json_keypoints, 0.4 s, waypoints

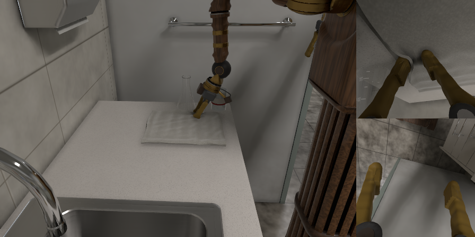R 363 28 258, -1 0 -100, 0 100 0, 100. L 298 505 24, 4 40 -91, -100 0 -4, 21. Camera -712 521 538, 88 6 -47, 6 -100 -1
{"right": {"points": [363.4, 28.1, 378.0, 362.8, -32.0, 258.0, 362.7, 88.0, 257.9]}, "left": {"points": [293.7, 456.3, 134.0, 277.5, 504.7, 23.5, 318.4, 504.8, 25.1]}}

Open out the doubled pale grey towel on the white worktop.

{"right": {"points": [363.9, 28.1, 377.7, 363.3, -32.1, 257.8, 363.2, 87.9, 257.6]}, "left": {"points": [281.9, 456.7, 131.4, 274.4, 504.7, 21.0, 299.6, 504.8, 22.1]}}
